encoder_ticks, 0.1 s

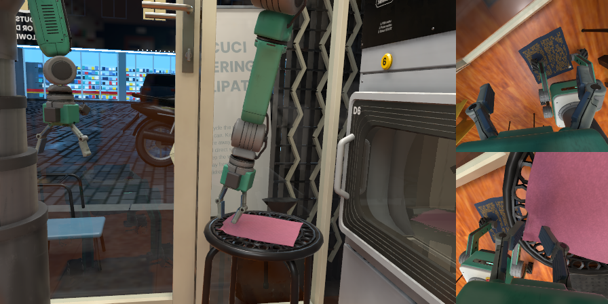R joints 86 15 15 80 -22 -8 16, 471 -271 494, 3 20 -98, -17 -96 -20, 27. L joints 110 -9 10 101 -36 -10 48, 441 173 630, 0 0 -100, 0 -100 0, 116. Torso joints 231. Base. Camera -419 -418 811, 97 17 -16, 18 -98 4
3031,2217,2223,2957,1801,1956,2231,27,3299,1940,2158,3202,1638,1933,2591,116,231,0,0,2048

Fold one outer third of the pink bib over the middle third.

3029,2075,2118,2927,1816,1945,2357,27,3300,1938,2159,3203,1639,1933,2593,116,230,0,0,2048
